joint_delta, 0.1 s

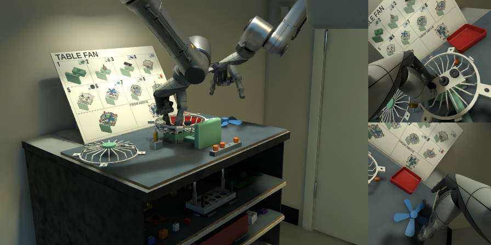R joints 81 59 -124 102 14 -32 111, 664 -261 113, 0 0 -100, 99 13 0, 74, tips 9 -10 133, 17 112 134, 6 47 80, -11 43 71. L joints 86 22 -124 98 34 -61 135, 624 3 65, 1 1 -100, -99 -13 -1, 12, tips 15 -30 134, 18 -70 136, 7 -47 70, -11 -45 61. Torso joints 835. Camera -245 675 346, 75 -62 -25, -64 -77 -2

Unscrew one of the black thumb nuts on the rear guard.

R499500500499499501500500i500500500m500500500r500500499 L496562461481306727362501t500500500i500500500m500499499r500500500
